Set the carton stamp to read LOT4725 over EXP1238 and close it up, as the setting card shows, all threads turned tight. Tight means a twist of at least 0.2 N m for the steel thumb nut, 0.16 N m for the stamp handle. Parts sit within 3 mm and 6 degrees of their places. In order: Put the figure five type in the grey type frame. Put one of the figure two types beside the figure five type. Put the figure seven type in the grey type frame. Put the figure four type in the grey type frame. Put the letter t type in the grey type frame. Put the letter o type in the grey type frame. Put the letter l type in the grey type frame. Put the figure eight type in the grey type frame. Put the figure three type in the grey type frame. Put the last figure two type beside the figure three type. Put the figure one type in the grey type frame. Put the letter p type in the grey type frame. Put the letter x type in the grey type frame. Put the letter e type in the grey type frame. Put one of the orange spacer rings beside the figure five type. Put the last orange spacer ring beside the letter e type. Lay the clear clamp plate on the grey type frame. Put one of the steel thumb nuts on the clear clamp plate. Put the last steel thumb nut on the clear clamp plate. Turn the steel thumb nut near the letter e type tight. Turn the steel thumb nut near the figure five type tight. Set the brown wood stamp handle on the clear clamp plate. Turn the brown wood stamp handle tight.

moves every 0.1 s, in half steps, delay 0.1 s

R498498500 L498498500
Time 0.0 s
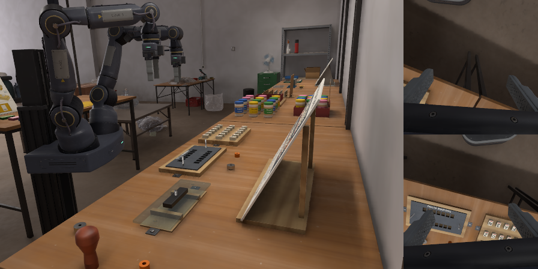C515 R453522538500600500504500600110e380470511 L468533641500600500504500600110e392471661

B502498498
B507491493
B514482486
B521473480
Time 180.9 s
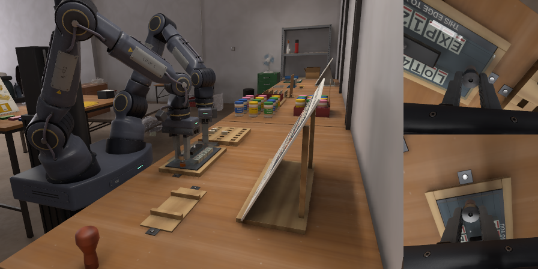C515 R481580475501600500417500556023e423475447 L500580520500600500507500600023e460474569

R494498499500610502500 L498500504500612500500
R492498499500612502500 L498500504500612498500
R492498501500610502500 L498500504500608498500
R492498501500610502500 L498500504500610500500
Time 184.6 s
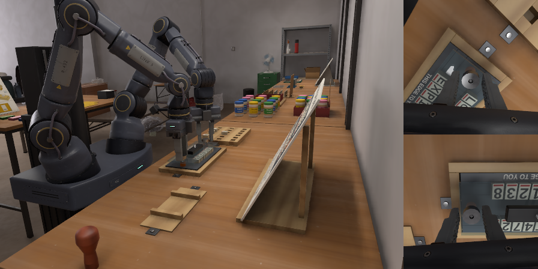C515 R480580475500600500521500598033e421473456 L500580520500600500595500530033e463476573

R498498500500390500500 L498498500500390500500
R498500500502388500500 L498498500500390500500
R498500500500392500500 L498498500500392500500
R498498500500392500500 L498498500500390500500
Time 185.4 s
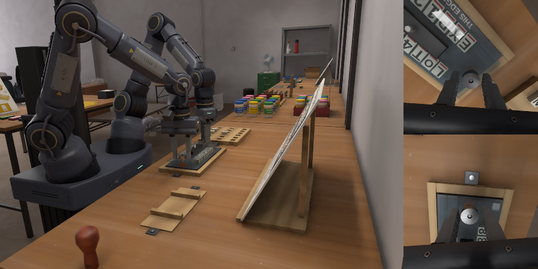C515 R480580475499600500401499511033e424477444 L500580520500600500460500591033e459473567

R498498500502392500500 L498498500500392500500
R498498500502390500500 L498498500500390500500
R498500500500392498500 L498498500500390500500
R498500500500390498500 L498498500500390500500
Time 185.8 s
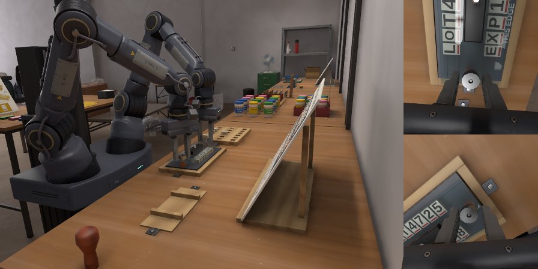C515 R480580475500600500425500434033e426480437 L500580520500600500405500532033e457472564

R498498500500388500500 L498498500500390498500
R498498500500414500500 L498500500500414498500
R498500500500460500500 L498500500500460500500
hold
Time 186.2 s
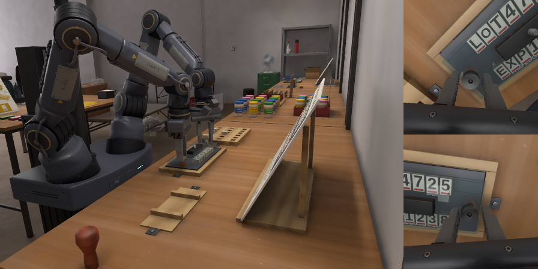C515 R480580475500600500485500401033e427483432 L500580520500600500407500464033e455471561

L498498500500500500500
R500498500500502500480 L498498500500500500480
hold
hold
hold
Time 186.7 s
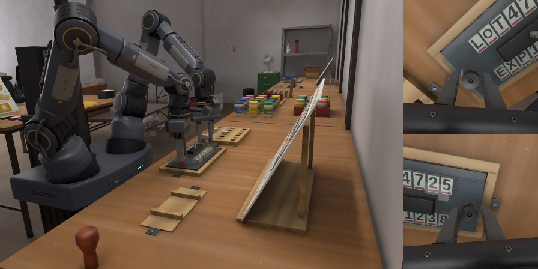C515 R480580475500600500486500401026e427483431 L500580520500600500407500463033e455471561

hold
hold
hold
hold
R498500498500546500500 L500498500500546500500
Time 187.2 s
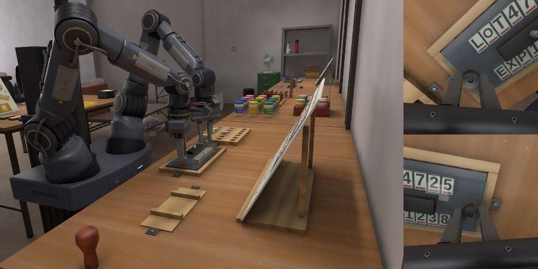C515 R480580475500600500486500401023e428483431 L500580520500600500407500463023e455471561

R498500498500592500500 L500498500500594500500
R498500498500608500500 L498498500500610500500
R496500498500612500500 L498498500500610500500
R496500498500612500500 L498498500500608500500
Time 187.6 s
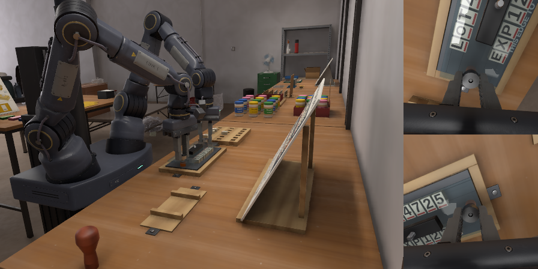C515 R480580475500600500429500430023e426481435 L500580520500600500404500528023e456472563

R496500498500612500500 L498498500500608500500
R496500498498612500500 L498498500500612500500e514508521
R496500498498610500500 L498498500500610500500
R496500498498614500500 L498498502500612500500
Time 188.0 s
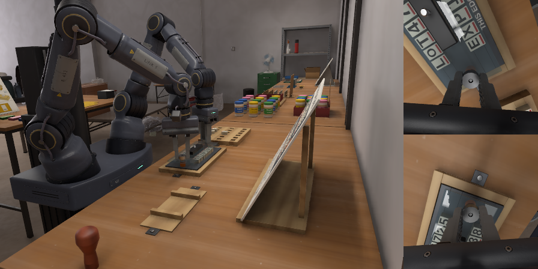C515 R481580475500600500400500505023e425478441 L500580520500600500456500590023e459473566

R496500498500612500500 L498498502500610500500
R494500499500612502500 L498498502500610500500
R494500499500612502500 L498498502500610500500
R494500499500612502500 L498498502500610500500
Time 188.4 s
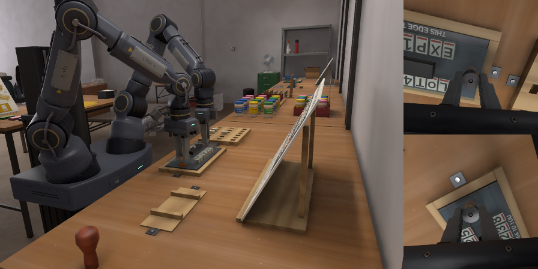C515 R481580475501600500438500579023e423475447 L500580520500600500537500593023e461474570

R494500499500610502500 L498498502500608500500
R492500499500610502500 L498498502500610500500
R492500499500610502500 L498498502500610500500
R492500501500612502500 L498498502500610500500
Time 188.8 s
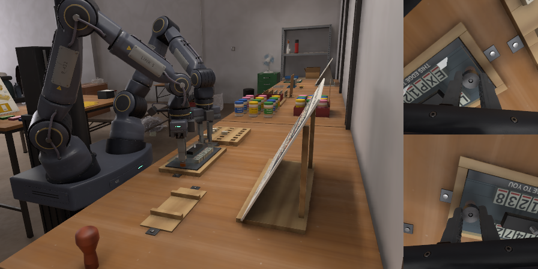C515 R481580475501600500516500599023e422473454 L500580520500600500594500535023e463476572

R492500501500612502500 L498498502500610500500
R492500501500610502500e496496543 L498498502500610500500
R494500502502614502500e496496545 L498498502500612500500
R494500502502612502500 L498498504500612500500
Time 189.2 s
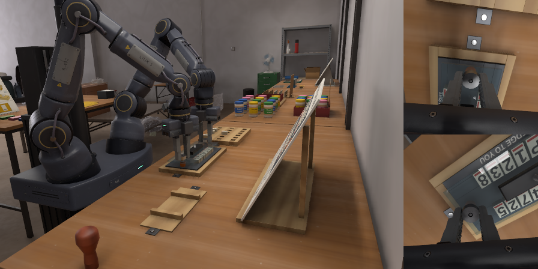C515 R481580475500600500583500555023e420472462 L500580520500600500589500455023e465478575

R494500502500616500500 L498498502500616500500e518516521
R496500500498614500500 L496500500500612500500
R496500498500614500500 L496500500500614500500
R496500498500614500500 L496500500500612500500
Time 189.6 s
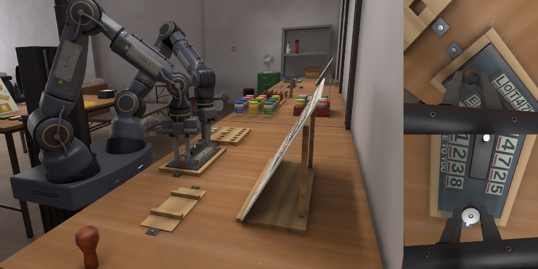C515 R481580475500600500597500475025e419472472 L500580520500600499526499403024e468480579

R496500500500606500500 L496500500502604500500
R496500502500568500500 L496500502502566500500
L496500502500526500500
hold
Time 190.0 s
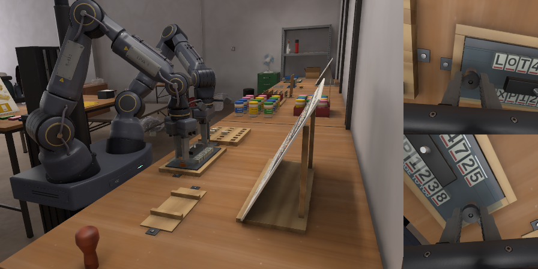C515 R480580475500600500565500424025e419473480 L500580520500600500467500406024e470483582

hold
R496500500500500500513 L496500502500500500514
hold
hold
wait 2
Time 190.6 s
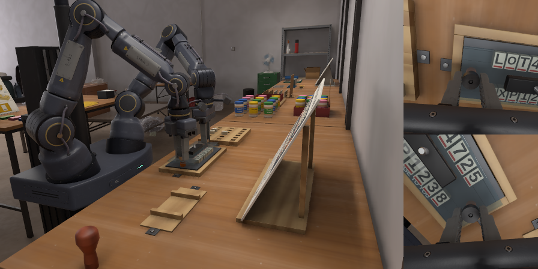C515 R480580475500600500564500423031e419473480 L500580521500600500465500406032e470483582

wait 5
L498498498
hold
hold
hold
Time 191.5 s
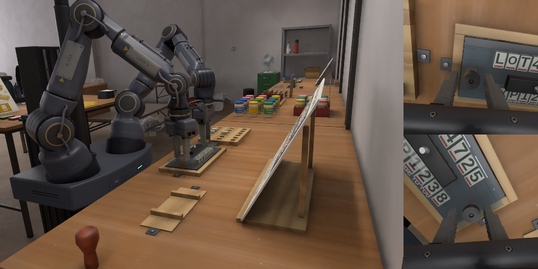C515 R480580475500600500565500424038e419473480 L500580520500600500466500406038e470483582

R498472498500496500522 L498474500500498500500
R495448492500488500500 L498450504500494500500
R488448471500478500500 L506446520502492500500
R483460447500468500500 L516456541502488500500
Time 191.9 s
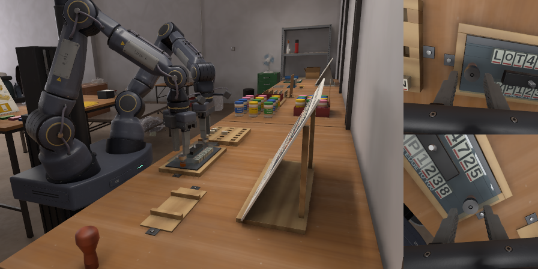C515 R480573474500600500570500428043e415471478 L500573521500600500468500405038e466481583

R478478434500464500500 L528470566500484500500
R476488426500462500500 L534480587500482500500
R473494422500462500500 L536484597500480500500
R475494422500462500500 L538486595500480500500
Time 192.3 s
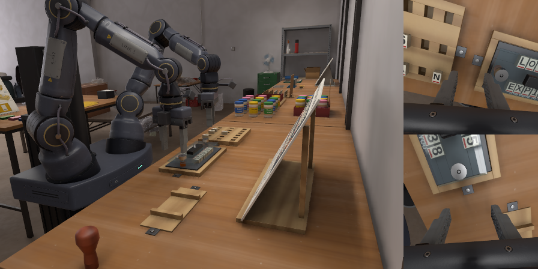C515 R475569459500600500586500450060e410468467 L507567537500600500480500402038e457477587

R473494422500464500500 L529488576502484500500
R475494424498464500500 L518492551502490500500
R475494422498462500500 L508494525
R475494424500462500500 L503498508500498500500
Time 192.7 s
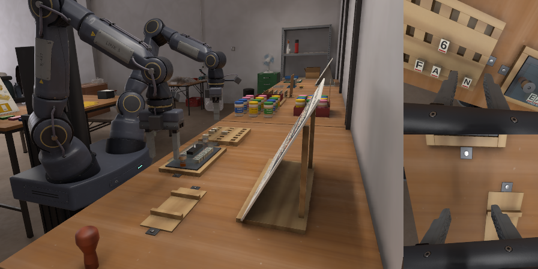C515 R470568442500600500597500476060e405467456 L513565552500600500490500400038e451476589

R473494424500464500500
R473494422500462500500
R475494422498462500500
R475494424498464500500
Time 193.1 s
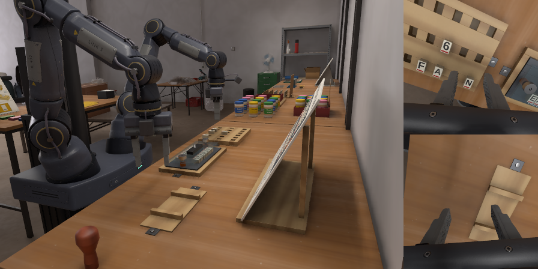C515 R465567425500600501600500504060e401467447 L513565552500600500491500400038e451476590

R476494426500464500500
R475494422500462500500
R475494422498462500500
R476494426498462500500
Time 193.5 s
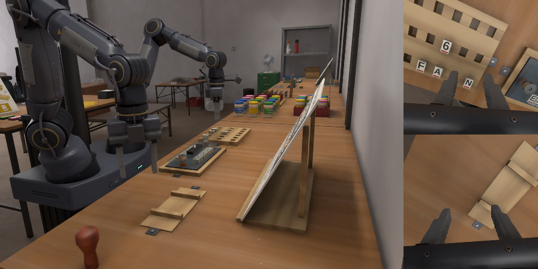C515 R460566408500600500595500532060e399469441 L513565552500600500491500400038e451476590

R475494424500462500500
R475494422500462500500
R475496424500464500500
R473494424498462500500
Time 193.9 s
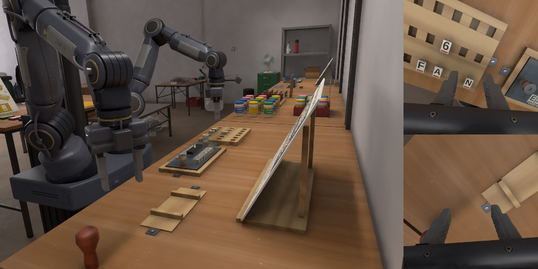C515 R455565392500600501582500557060e400470437 L513565552500600500491500400038e451476590

R473494424498462500500
R475494424500462500500
R475496424500464500500
R476500428498464500500
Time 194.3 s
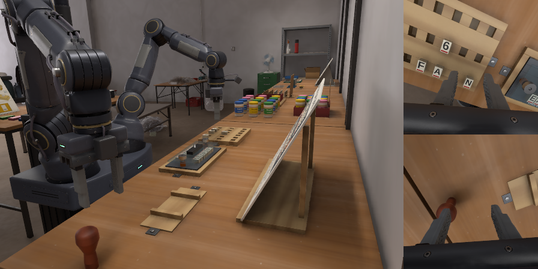C515 R449564375500600501563500578060e403473431 L513565552500600500491500400038e451476590

R484516449498468498500
R490528473500476500500
R495522488500486500500
hold
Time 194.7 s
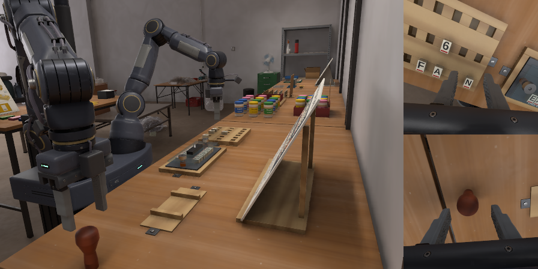C515 R446568365499600501545500589060e406477425 L513565552500600500491500400038e451476590

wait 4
L498498502
hold
hold
L498500502
hold
hold
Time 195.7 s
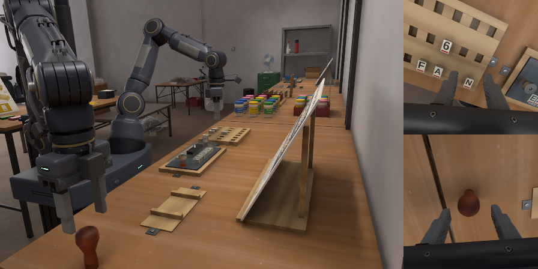C515 R446568365500600500544500590060e406477424 L513565552500600500491500400038e451476590

R498512498
R496526494
R496534496
R498536498
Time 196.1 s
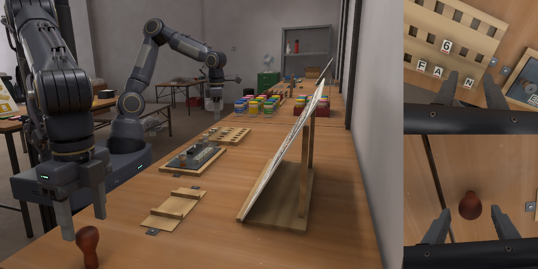C515 R446572364500600500544500590060e407478423 L513565552500600500491500400038e451476590

R500534500
R498528502
R498516502
hold
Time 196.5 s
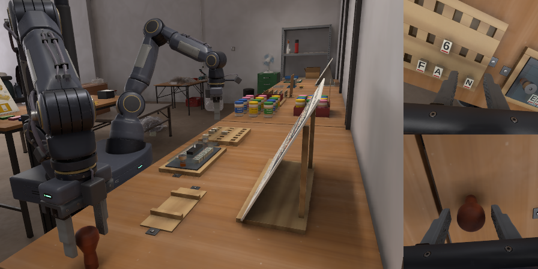C515 R446579364500600500544500590060e410480421 L513565552500600500491500400038e451476590

hold
R498498500500500500467
hold
hold
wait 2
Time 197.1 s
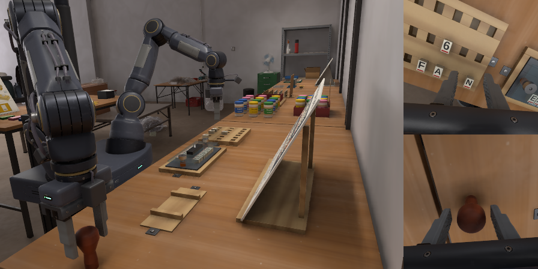C515 R446579364500600500544500590050e410480421 L513565552500600500491500400038e451476590

hold
hold
hold
R500474504498494500500
R503450512498484500500
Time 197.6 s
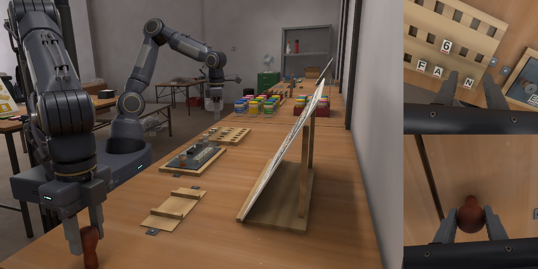C515 R446579364500600500544500590038e410480421 L513565552500600500491500400038e451476590

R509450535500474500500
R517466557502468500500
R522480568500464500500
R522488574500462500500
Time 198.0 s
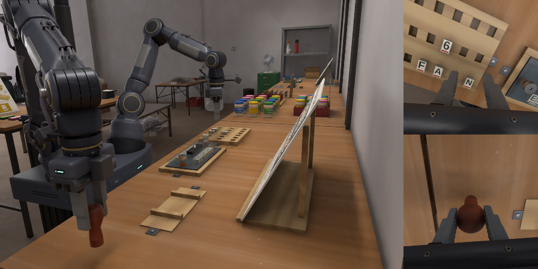C515 R448570371500600500528500596038e405476426 L513565552500600500491500400038e451476590

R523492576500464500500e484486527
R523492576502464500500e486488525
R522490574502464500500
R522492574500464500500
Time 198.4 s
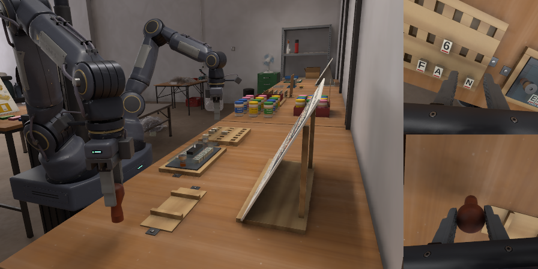C515 R453568387500600500500500600039e400473432 L513565552500600500491500400038e451476590

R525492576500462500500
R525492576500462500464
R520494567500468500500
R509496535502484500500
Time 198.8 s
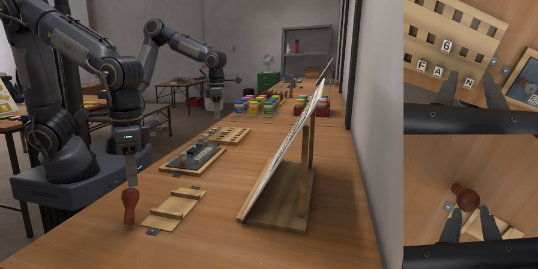C515 R459567404500600499472500596027e397471435 L513565552500600500491500400038e451476590

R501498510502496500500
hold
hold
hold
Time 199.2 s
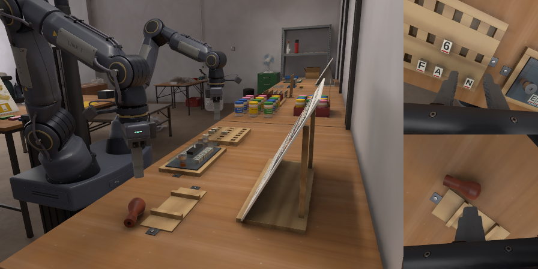C515 R460566408500600500465500593000e397470435 L513565552500600500491500400038e451476590

hold
hold
R496504496497488506536
R491508491493474515500
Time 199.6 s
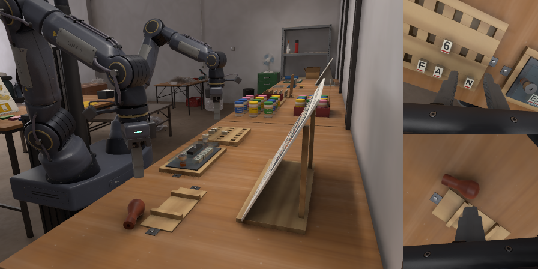C515 R460566408499600500464500593000e397471435 L513565552500600500491500400038e451476590

R489510489491470517500
R489510489489470517500
R491510489489470517500
R491510489487472515500
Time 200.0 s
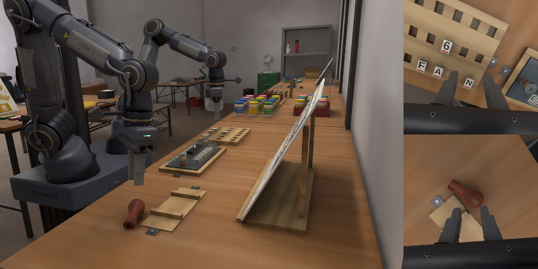C515 R459569406487599491444500583035e402471435 L513565552500600500491500400038e451476590

R491510487487472513500
R491510487487470513500
R493510487487470513500
R493510487485470513500
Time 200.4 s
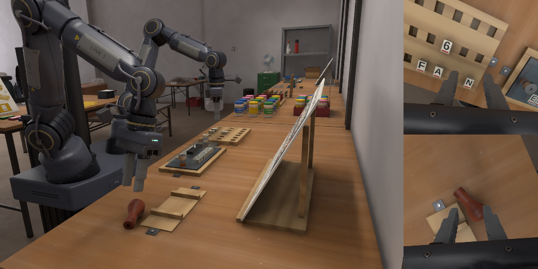C515 R457571403480596479427500568036e406472436 L513565552500600500491500400038e451476590

R493510489483472511500
R493510489483472511500
R495508486485472509500
R497508486485472507500
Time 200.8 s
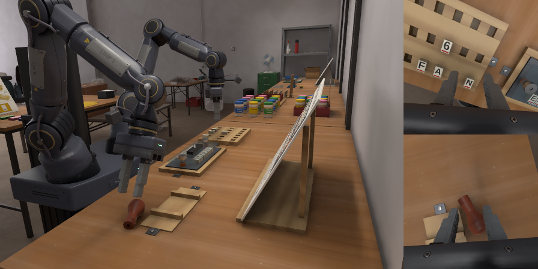C515 R456574400478590463414500551036e409472437 L513565552500600500491500400038e451476590

R497510490483470507500
R497512490481470508500
R497512490480470506500
R499510492482472504500
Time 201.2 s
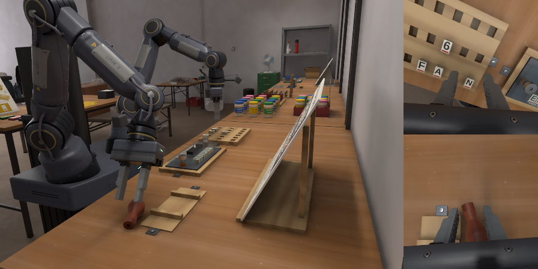C515 R456576397483583447405500530036e411472439 L513565552500600500491500400038e451476590

R501510494480472504500
R501510494482474504500
R500506498490482501500
hold
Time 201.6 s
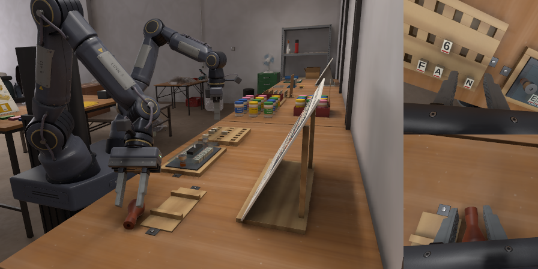C515 R456579396493575434401500510036e413472442 L513565552500600500491500400038e451476590

hold
R498500500
R498502500
R498516500
R498530498
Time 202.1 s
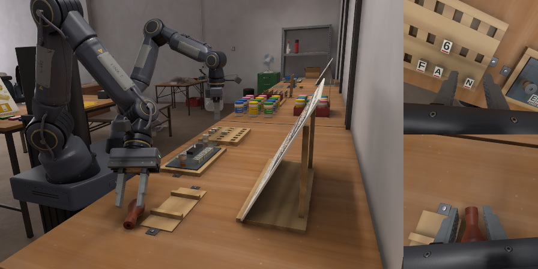C515 R456579396494575434400500509036e413472442 L513565552500600500491500400038e451476590

R498536498
R498532500500502500500
R498520500
hold
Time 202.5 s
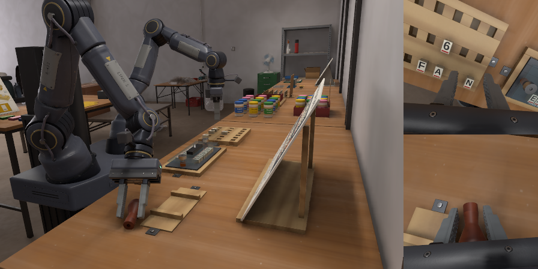C515 R456586396494574434400500510036e420475442 L513565552500600500491500400038e451476590

hold
R498498500500500500464
hold
hold
